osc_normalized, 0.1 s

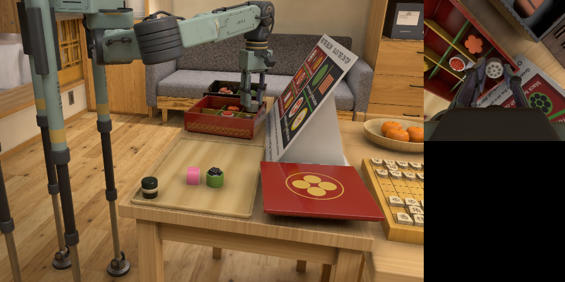R 647 45 831, 0 0 -100, 77 64 0, 35. Base. Camera 751 -1067 1133, -18 91 -37, 98 21 2

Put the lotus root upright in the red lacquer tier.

[-0.002, 0.002, -0.038, 0.000, 0.000, 0.000, 0.44, 0.000, 0.000, 0.000]
